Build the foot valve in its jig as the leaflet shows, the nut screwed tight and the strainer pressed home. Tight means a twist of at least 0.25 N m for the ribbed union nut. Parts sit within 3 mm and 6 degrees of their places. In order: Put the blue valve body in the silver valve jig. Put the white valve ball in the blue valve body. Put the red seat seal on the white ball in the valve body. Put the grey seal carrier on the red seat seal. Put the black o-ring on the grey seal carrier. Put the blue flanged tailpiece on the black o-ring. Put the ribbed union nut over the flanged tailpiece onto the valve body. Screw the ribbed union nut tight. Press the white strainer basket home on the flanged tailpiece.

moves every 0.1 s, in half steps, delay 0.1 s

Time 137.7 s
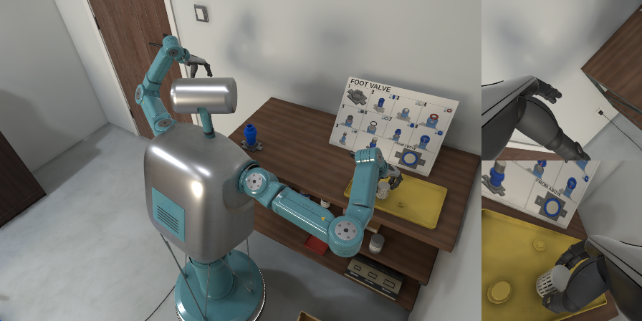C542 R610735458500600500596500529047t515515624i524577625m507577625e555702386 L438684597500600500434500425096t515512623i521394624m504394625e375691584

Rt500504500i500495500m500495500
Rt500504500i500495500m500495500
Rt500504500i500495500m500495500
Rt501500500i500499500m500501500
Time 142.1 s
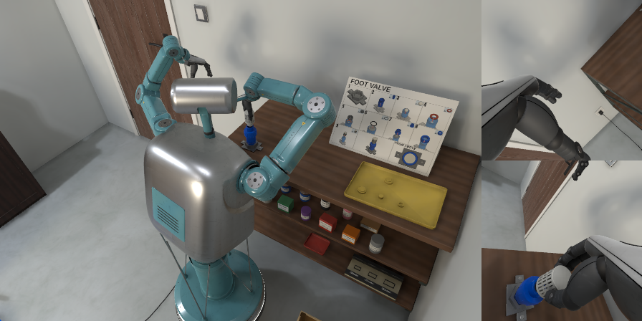C542 R490704548500600499480501598034t514521624i524570625m506570625e550656475 L438684597500600500434500425096t515512623i521394624m504394625e376691584

hold
hold
R502510502
R502522502
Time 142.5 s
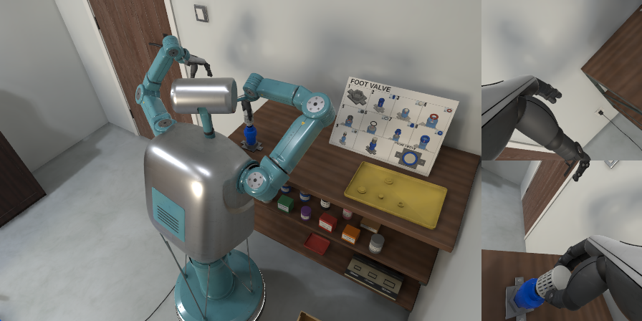C542 R490705548500600500480500598034t514521624i524570625m506570625e550656476 L438684597500600500434500425096t515512623i521394624m504394625e376691584

R502528502
R500528502
R500522500
R500514500
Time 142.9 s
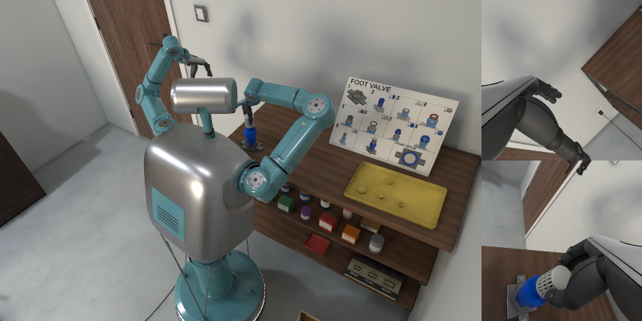C542 R490710549500600500480500598034t514521624i524570625m506570625e551658477 L438684597500600500434500425096t515512623i521394624m504394625e376691584

R502510500
R502512500
R502512500
R502510500
R502504500
R502496500
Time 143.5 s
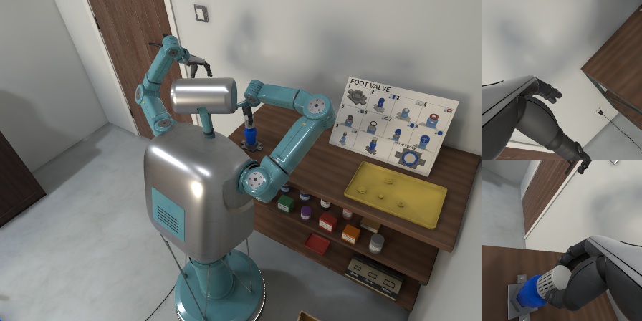C542 R490711549499600501480499598034t514521624i524570625m506570625e551659477 L438684597500600500434500425096t515512623i521394624m504394625e376691584

R502490502
R502488502
R500490500
hold
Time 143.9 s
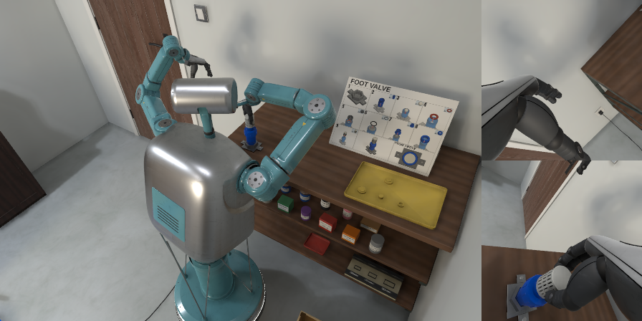C542 R491710549500600500480500598034t514521624i524570625m506570625e551659477 L438684597500600500434500425096t515512623i521394624m504394625e376691584

hold
hold
R500506500
R500512500
hold
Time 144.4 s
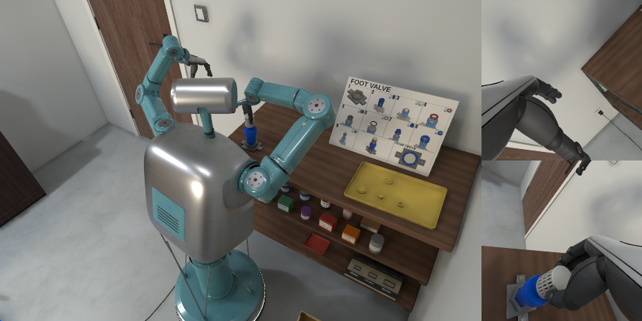C542 R491710549500600500480500598034t514521624i524570625m506570625e551659477 L438684597500600500434500425096t515512623i521394624m504394625e376691584

R500502500
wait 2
Rt501514498i499493499m500493498
Rt499500500i500499500m500499500
Rt500499500i500501500m500501500
Rt500499500i500502500m500502500
Rt500499500i500502500m500502500
Rt500498500i500503500m500503500
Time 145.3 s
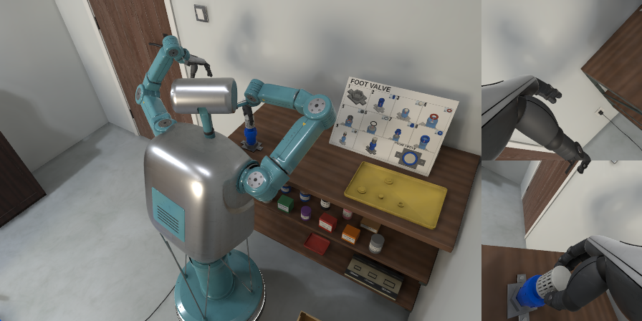C542 R491711549500600500480500598039t514518624i524571626m506572625e551659477 L438684597500600500434500425096t515512623i521394624m504394625e376691584

Rt500493500i500508500m500508500
Rt501489500i500513500m500513500
Rt501485500i500517500m500516500
Rt501490500m500512500
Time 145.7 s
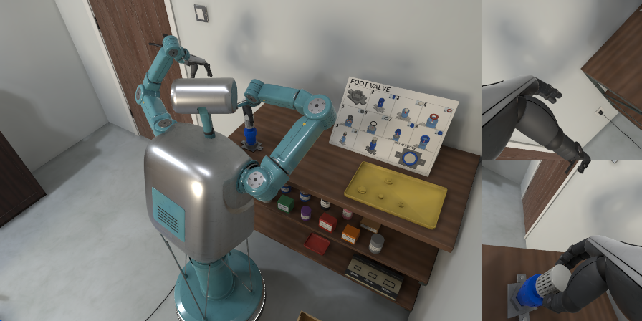C542 R491711549500600500480500598053t514512625i524580626m506580626e551659477 L438684597500600500434500425096t515512623i521394624m504394625e376691584

hold
hold
R500488502
R498464502
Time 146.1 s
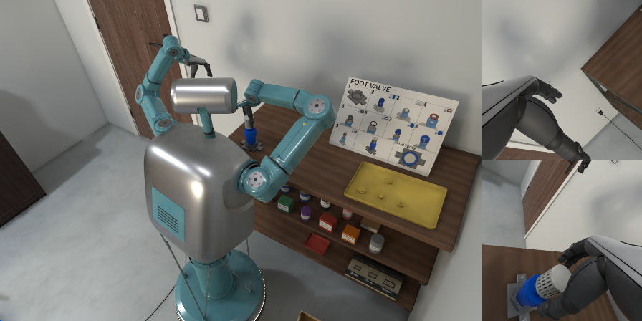C542 R491711549500600500480500598075t515502625i524592626m506592626e551659477 L438684597500600500434500425096t515512623i521394624m504394625e376691584

R503446495500498500500
R514440481500494498500e504480473
R531446461500490500500e525488452
R545460440500482500500
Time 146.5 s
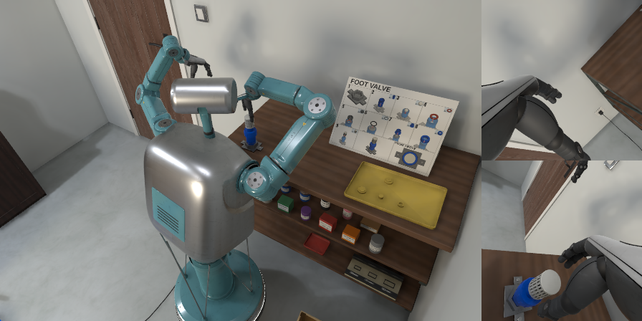C542 R492701547500600500478500598075t515502625i524592626m506592626e551656474 L438684597500600500434500425096t515512623i521394624m504394625e376691584

R550472428
R552478428498502500500
R542482436498514500500
R528488449498514500500
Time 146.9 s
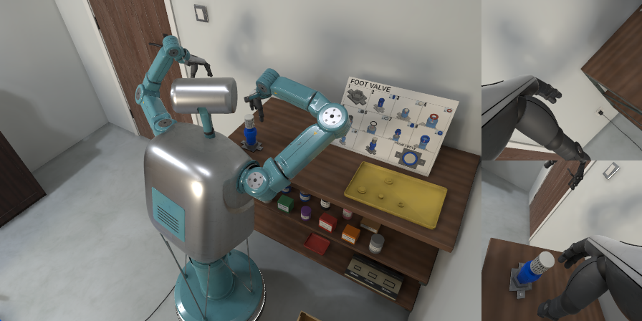C542 R502694534500600501472499596075t515502625i524592626m506592626e560658459 L438684597500600500434500425096t515512623i521394624m504394625e375691584

R515494466498510498500e505492464
R507498486
R502500498500502500500
hold
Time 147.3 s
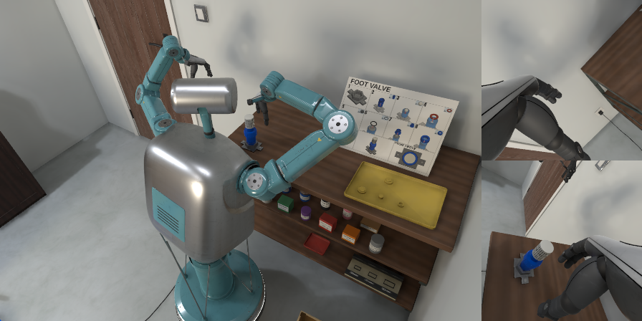C542 R506692526500600500479500598075t515502625i524592626m506592626e562657451 L438684597500600500434500425096t515512623i521394624m504394625e376691584

hold
hold
hold
hold
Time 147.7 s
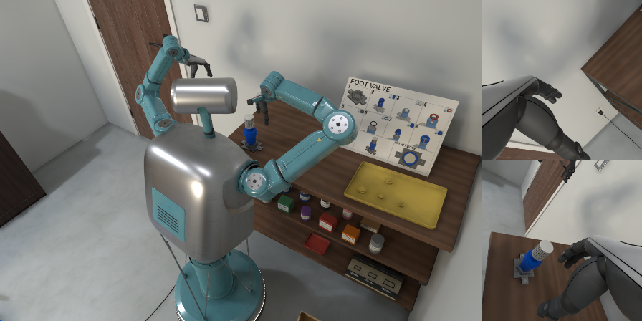C542 R506692526500600500480500598075t515502625i524592626m506592626e562657451 L438684597500600500434500425096t515512623i521394624m504394625e376691584

hold
hold
hold
hold
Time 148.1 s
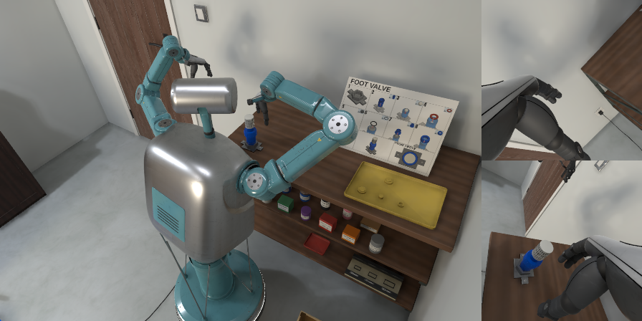C542 R506692526500600500480500598075t515502625i524592626m506592626e562657451 L438684597500600500434500425096t515512623i521394624m504394625e376691584

done
